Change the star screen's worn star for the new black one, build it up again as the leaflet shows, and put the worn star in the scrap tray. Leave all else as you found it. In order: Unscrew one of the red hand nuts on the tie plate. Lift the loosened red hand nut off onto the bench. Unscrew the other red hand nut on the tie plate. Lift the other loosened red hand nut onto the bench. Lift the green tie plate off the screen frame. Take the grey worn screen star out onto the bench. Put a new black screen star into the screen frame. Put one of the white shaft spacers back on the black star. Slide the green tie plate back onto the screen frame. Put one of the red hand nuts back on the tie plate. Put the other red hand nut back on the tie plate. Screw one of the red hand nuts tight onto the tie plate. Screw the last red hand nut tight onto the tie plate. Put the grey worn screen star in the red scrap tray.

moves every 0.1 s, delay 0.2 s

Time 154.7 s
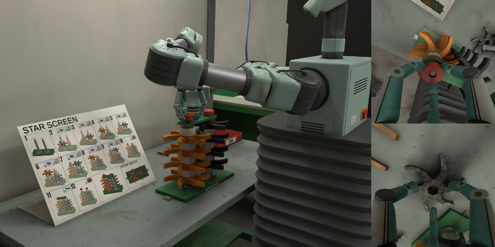C514 R510625638500600500583500444072t500456647i538522647m462522646e575548660 L504573567500600500487500599036t500525646i523487646m477488646e490522499

L501497500501583500500
L501498500501583500500m527512486
L501497500501583500500
L501497500500584501500
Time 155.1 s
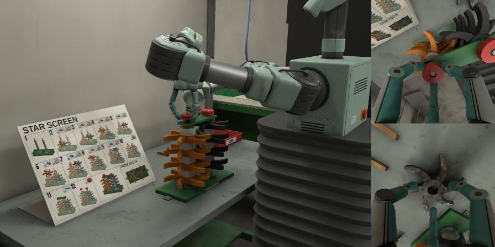C514 R510625638500600500583500444072t500456647i538522647m462522646e575548660 L504573567501600500570500572036t500526646i523487646m477488646e491519498

L501497500500584501500
L501497501500584500500
L501497501500579500500
L501497501500558500500
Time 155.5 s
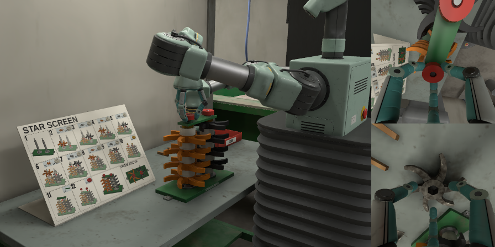C514 R510625638500600500583500444072t500456647i538522647m462522646e575548660 L504573567500600500600500501036t500526646i523487646m477488646e492517498

L501497501500534500500
hold
hold
hold
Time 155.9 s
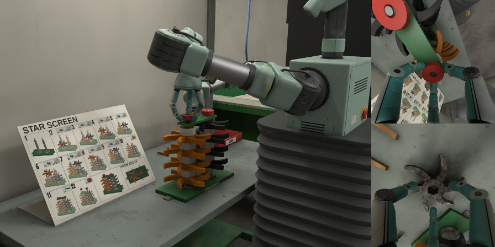C514 R510625638500600500583500444072t500456647i538522647m462522646e575548660 L504573567500600500578500437036t500526646i523487646m477488646e493515498

hold
L502497501501497500500t500485494i481511491m521509491
L502497501501490501500t500495498i493504497m507503497
L502497501500469501500t500501500i501500500m499500500
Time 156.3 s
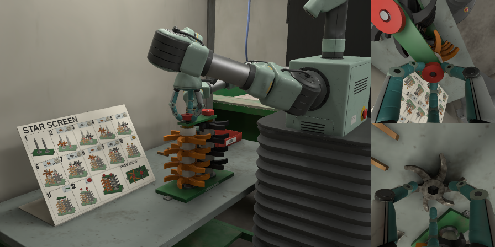C514 R510625638500600500583500444072t500456647i538522647m462522646e575548660 L504573567500600499575499433036t500526646i523487646m477488646e493515498

L502497501500446500500t500502500i502499500m498499500
L502498501500429500500t500503500i502498500m497499500
L502499500500420500500t500503500i503497500m497498500
L502500499500418500500t500506500i504497500m495497500
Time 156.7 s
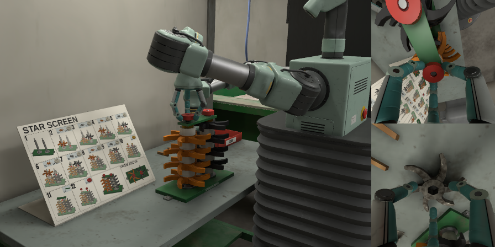C514 R510625638500600500583500444072t500456647i538522647m462522646e575548660 L504572567500600500593500463042t500529646i525487646m475486647e492515498

L502499499500417500500t500505500i504497500m495496500
L502499500500417500500m497497500
L502498500500417500500m499499500e497508503
L502499500500417500500
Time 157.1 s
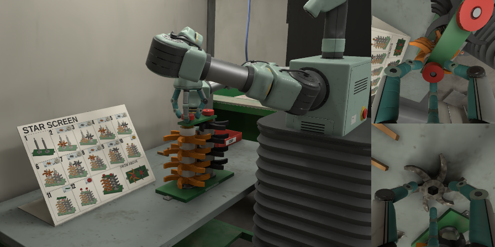C514 R510625638500600500583500444072t500456647i538522647m462522646e575548660 L504572567500600500582500557054t500535646i530483646m469483647e491519498

L501498500500417500500
L502499500500416500500
L501499500500416500500
L502499500500416500500
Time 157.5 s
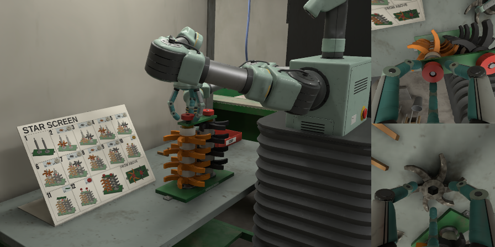C514 R510625638500600500583500444072t500456647i538522647m462522646e575548660 L504572567500600500506500600054t500535646i530483646m469483647e490522498

L502499500500417500500
L502499501500417500500
L502498500499417500500
L502499500499417500500
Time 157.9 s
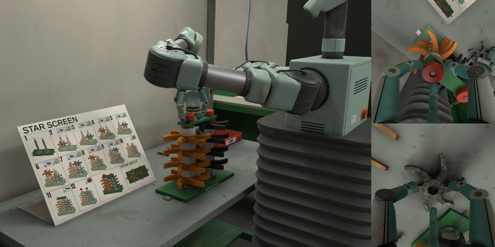C514 R510625638500600500583500444072t500456647i538522647m462522646e575548660 L504573567500600500433500575054t500535646i530483646m469483647e490525499

L502498500500417500500
L502499501500417500500
L502499501500417500500
L501499501500417500500
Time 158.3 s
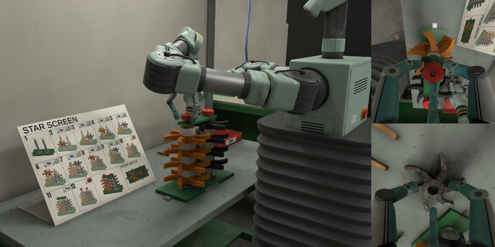C514 R510625638500600500583500444072t500456647i538522647m462522646e575548660 L504572567500600500401500484054t500535646i530483646m469483647e488530500

L501499500500421500500t500496500i497501500m504502500
L502499500500445500500t500488500i490505500m511506500
L502498500500476500500
L502498500500516500500t500499500i499501500m502501500
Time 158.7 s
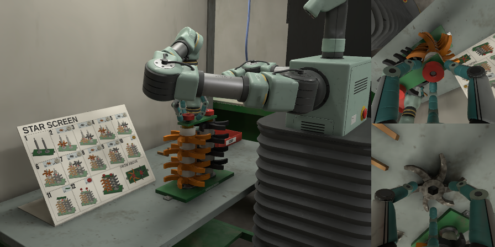C514 R510625638500600500583500444072t500456647i538522647m462522646e575548660 L504573567500600500440500420051t500533646i529483646m471483647e488533502

L502498500500548500500t500495497i495503497m506503496
L502499500500569500500t500487494i485510492m516509491
L502499500500579500500t500479491i476515487m525514486
L502498500500582500500i478515488m523513488
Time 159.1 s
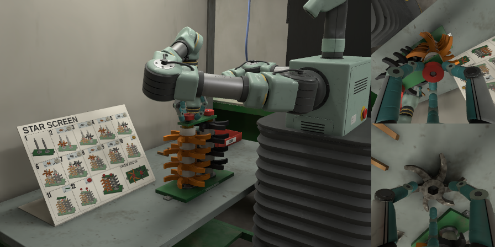C514 R510625638500600500583500444072t500456647i538522647m462522646e575548660 L504573567500600500429500430039t500528646i524485646m477487646e488534502

L502498500500583500500t500481492m522512488
L502498500500583500500
L502498500500583500500
L502498500500583500500
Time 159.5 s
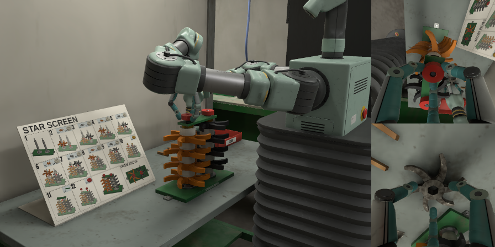C514 R510625638500600500583500444072t500456647i538522647m462522646e575548660 L504573567500600500400500510036t500527646i522486645m478488645e488529500

L501498500501584500500
L501498500501584500500
L501498500501584500500
L502498500500583500500i480516488m522511488
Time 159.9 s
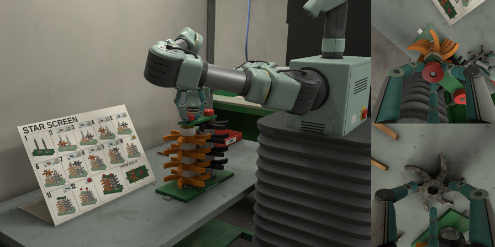C514 R510625638500600500583500444072t500456647i538522647m462522646e575548660 L504573567500600500445500584036t500526646i522485645m478488645e489525499

L502497500500583500500
L502497501500583500500
L501497501500583500500
L502497501500584500500
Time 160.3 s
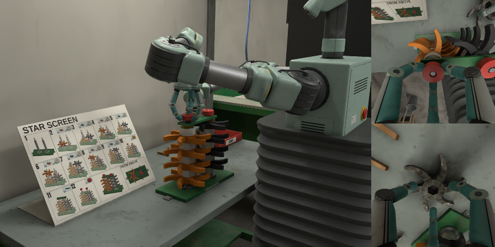C514 R510625638500600500583500444072t500456647i538522647m462522646e575548660 L504573566500600500542500591036t500526646i523486645m478487645e491520498

L502497501500584500500
L502498501500584500500
L502498501500583500500
L502497501500583500500
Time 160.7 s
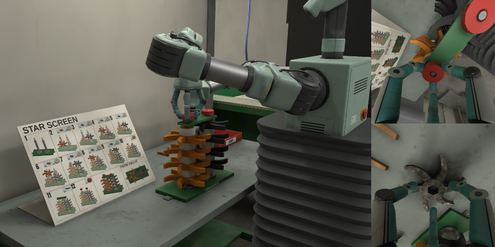C514 R510625638500600500583500444072t500456647i538522647m462522646e575548660 L504573566500600500594500534036t500526646i523486645m478487645e491518498

L502497501500579500500
L502497501500559500500
Li480517488m522511489
L503497501500515500500
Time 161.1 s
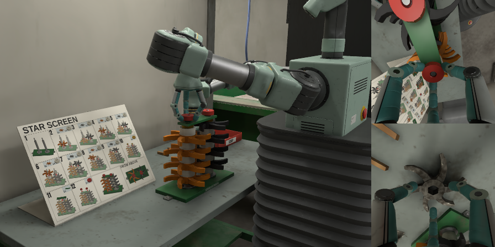C514 R510625638500600500583500444072t500456647i538522647m462522646e575548660 L504573567500600500587500450036t500527646i522486645m478488645e492515498

hold
hold
hold
L503497500500496500500t500486494i484513491m517509492
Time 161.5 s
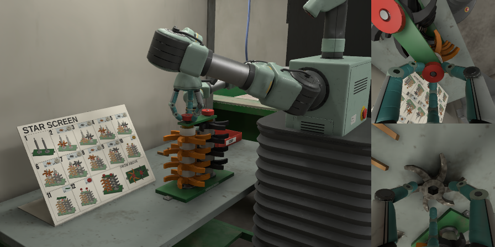C514 R510625638500600500583500444072t500456647i538522647m462522646e575548660 L504573567500600500574500433036t500527646i523486645m478488645e493515498

L503497500500489500500t500495498i495505498m506503498
L503497500500468500500t500501500i501500500m499500500
L503498500500446500500t500502500i502499500m498499500
L503498500500429500500t500503500i502498500m497499500
L502499500500421500500t500504500i503498500m497499500
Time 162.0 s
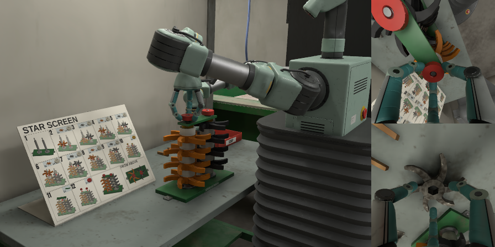C514 R510625638500600500583500444072t500456647i538522647m462522646e575548660 L504573567500600500585500447040t500528646i524485646m477486646e492515498

L502499499500418500500t500505500i504498500m495498500
L502499500500417500500i504498501
L502499500500416500500i503499501
L502499500500417500500t500501501e498506503
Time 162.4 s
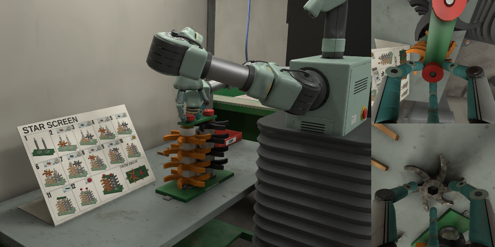C514 R510625638500600500583500444072t500456647i538522647m462522646e575548660 L504573567500600500599500516047t500532646i527484646m473485646e492517498

L502499500500417500500
L501498500500417500500i501500500
L501498500500417500500m500500501
L501499500499416500500
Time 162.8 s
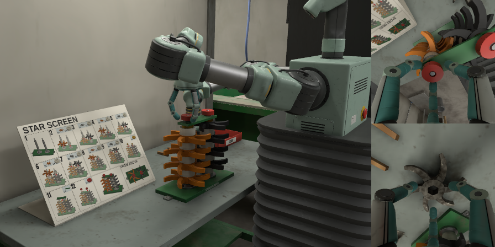C514 R510625638500600500583500444072t500456647i538522647m462522646e575548660 L504573566500600500549500587053t500535647i529483646m470483646e491520498

L502499500499416500500
L502499500499416500500
L502498501500417500500
L502498501500417501500
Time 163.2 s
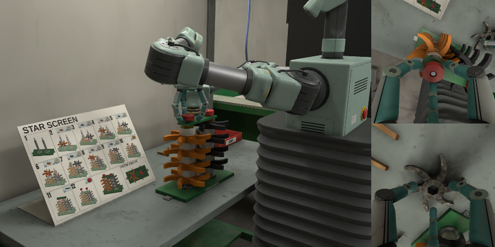C514 R510625638500600500583500444072t500456647i538522647m462522646e575548660 L504573566500600500462500592053t500535647i530483646m470483647e490523498

L502499500500417500500
L502499500500417500500
L502499500500417500500
L502499500500417500500
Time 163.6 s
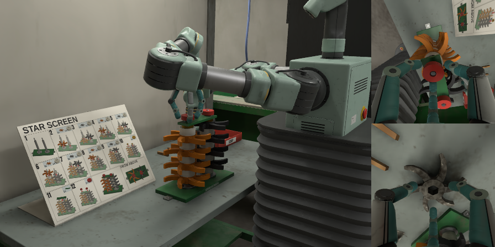C514 R510625638500600500583500444072t500456647i538522647m462522646e575548660 L504573567500600500401500517053t500535647i530483646m470483647e489528500

L502499500499417500500
L501499500500421500500t500495500i497502500m504502500
L501498500500445500500t500488500i490506500m511506500
L501499500500476500500i490506500
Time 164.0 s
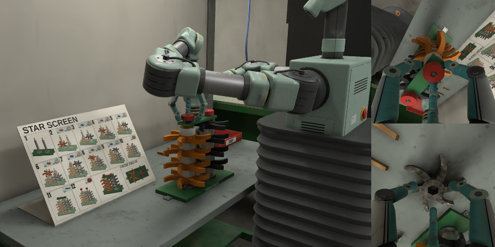C514 R510625638500600500583500444072t500456647i538522647m462522646e575548660 L504573567500600500425500434053t500534647i530483646m470483647e488532501

L502499500500516500500t500494498i493504498m508505497
L502499500500548500500t500488494i486508493m516510491
L502499500500569500500t500481490i478513487m524515485
L502498500500579500500t500485493i485510492m520511490
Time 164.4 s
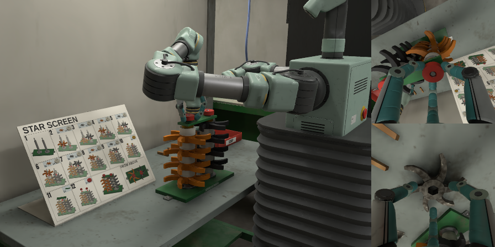C514 R510625638500600500583500444072t500456647i538522647m462522646e575548660 L504573567500600500442500418039t500527647i523486647m476486647e488533501

L502498500500582500500t500486494m519511491
L502498500500583500500t500484493i483511491m521513489
L502498500500583500500t500481492i480512489m524514487
L502498500500583500500t500479491i478513488m526515486
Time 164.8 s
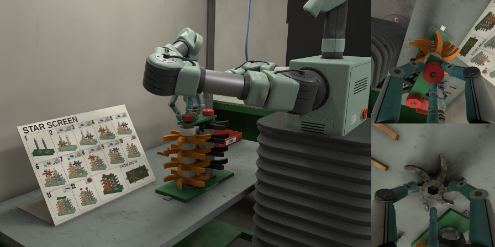C514 R510625638500600500583500444072t500456647i538522647m462522646e575548660 L504573567500600500403500476037t500526646i522487645m476486646e488529500

L502498500500583500500
L502498500500584500500
L502498500500584500500
L502498500500584500500
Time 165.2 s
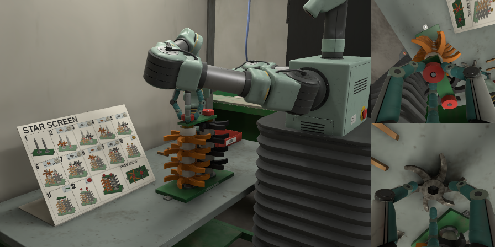C514 R510625638500600500583500444072t500456647i538522647m462522646e575548660 L504573566500600500428500569037t500526646i522487645m477486646e490524499

L502498500500583500500
L503497500501583500500
L503497500501583500500m525516486
L503497500500584500500
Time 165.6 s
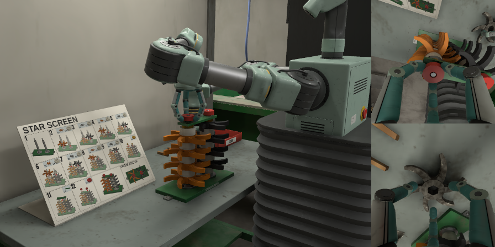C514 R510625638500600500583500444072t500456647i538522647m462522646e575548660 L504573566500600500510500600036t500526646i522488645m477486646e491521498

L503498500500584500500
L503497500500584500500
L503497500500583500500
L503497500500583500500i478514488m524517486
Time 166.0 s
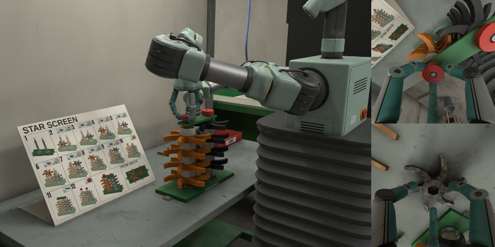C514 R510626638500600500583499444072t500456647i538522647m462522646e575548660 L504573567500600500577500563036t500526646i522487645m477486646e491518498

L503497500500583500500
L503497500500579500500
L502497499500559500500
hold
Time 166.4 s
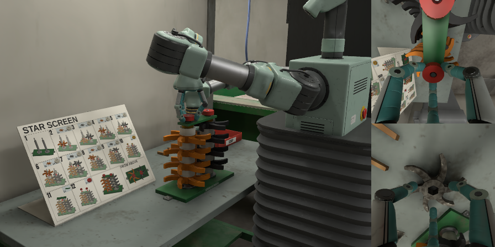C514 R510625638500600500583499444072t500456647i538522647m462522646e575548660 L504573567500600500595500469036t500526646i522487645m477486646e492515497

hold
hold
L502497500
L502497500500500500500
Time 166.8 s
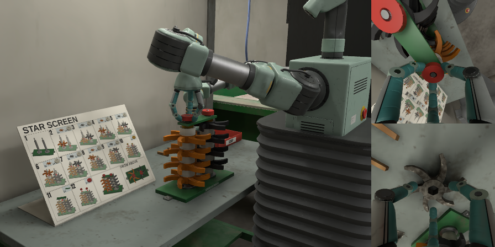C514 R510625638500600500583500444072t500456647i538522647m462522646e575548660 L504573567500600500575500434036t500526646i522487645m477486646e493515497

Lt500485494i483511492m519514490
L502497500500496500500t500495498i494504498m507505497
L502497500500490500500t500501500i501500500m499500500
L502498500500469500500t500502500i502499500m498499500
L502498500500447500500t500503500i502498500m498499500
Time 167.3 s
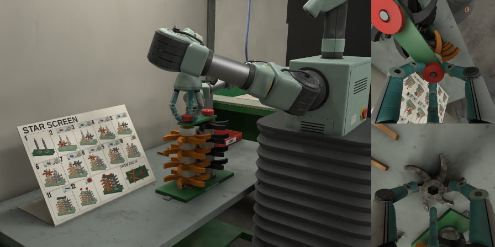C514 R510625638500600500583500444072t500456647i538522647m462522646e575548660 L504573567500600500575500434037t500526646i522487646m476486646e493515497

L502498500500429500500t500504500i503498500m497499500
L502498500500421500500t500506500i505496500m496498500
L501499500500418500500m496498500
L501499500500417500500
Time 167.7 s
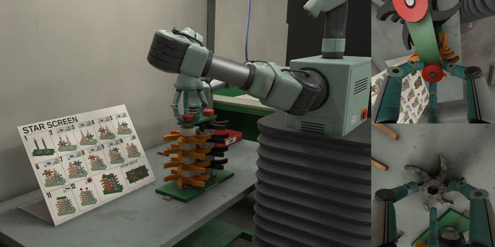C514 R510625638500600500583500444072t500456647i538522647m462522646e575548660 L504573567500600500596500473044t500530646i526485646m474484647e492516497

L502499500499417500500
L502499500499417500500
L502499500500417500500t500501500
L501499500500417501500
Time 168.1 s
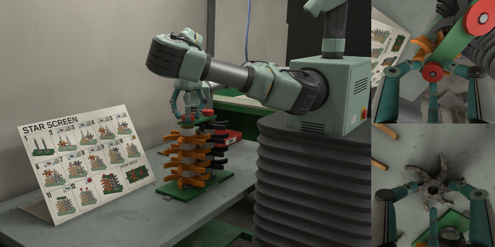C514 R510625638500600500583500444072t500456647i538522647m462522646e575548660 L504573566500600500575500566053t500534646i530482646m470482647e491520498

L501499500500417501500e497509502
L502499500500417500500
L502499500500417500500
L502499500500416500500
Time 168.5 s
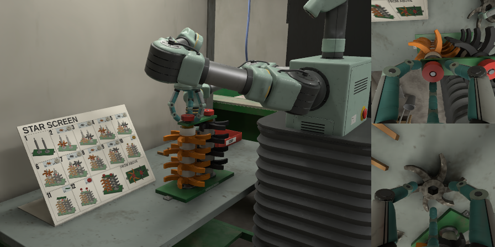C514 R510625638500600500583500444072t500456647i538522647m462522646e575548660 L504573566500600500495500600054t500535646i530482646m470482647e490523498

L501498500500416500500
L502498500500417500500
L502498501500417500500
L502499501500417500500
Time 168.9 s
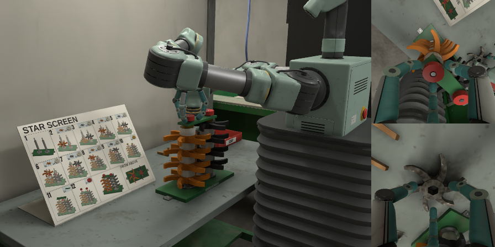C514 R510625638500600500583500444072t500456647i538522647m462522646e575548660 L504573566500600500419500558054t500535646i530482646m470482647e489526499

L502499501500417500500
L501499500500417500500
L502499500500417500500
L502499500500421500500t500497500i497502500m504502500
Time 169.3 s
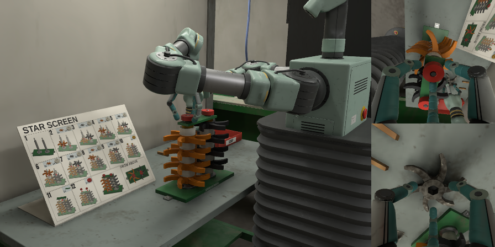C514 R510625638500600500583500444072t500456647i538522647m462522646e575548660 L504573567500600500401500484054t500535646i530482646m470482647e488530500

L502498500500445500500t500489500i490506500m510506500
L501498500500476500500t500489500m510506500
L501498500500516500500t500499500i498501500m503502499
L502499500500548500500t500493497i492505496m510507495
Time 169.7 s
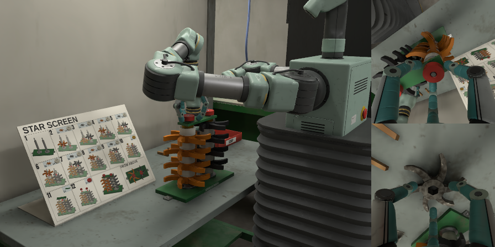C514 R510625638500600500583500444072t500456647i538522647m462522646e575548660 L504573567500600500446500416047t500532646i527484646m473484647e488534501

L502499500500569500500t500486494i484510491m518511490
L502499500499579500500t500484494i482512491m520510491
L502498500500582500500t500483493i481513490m522510489
L502498500500583500500t500482492i479515488m524511488
